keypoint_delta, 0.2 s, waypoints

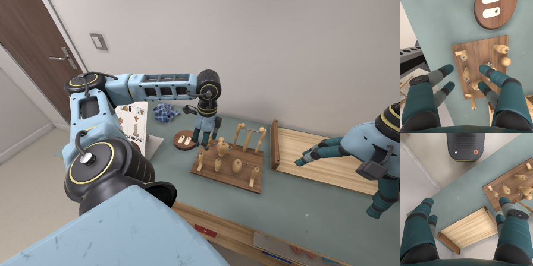R 278 282 145, 0 100 0, -62 0 78, 112, tips 19 -66 131, 19 66 131, -19 66 131, -19 -66 131. L 22 423 374, 0 100 -1, 49 1 87, 43, tips 19 29 131, 19 -30 131, -19 -30 131, -19 31 132. Base. Head 52 46. Camera 607, 0 72 70, 100 0 0

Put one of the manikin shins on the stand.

R500500500 L499512501495499509506500493t500500500i500499500m500499500r500500499 B500500500 E500500
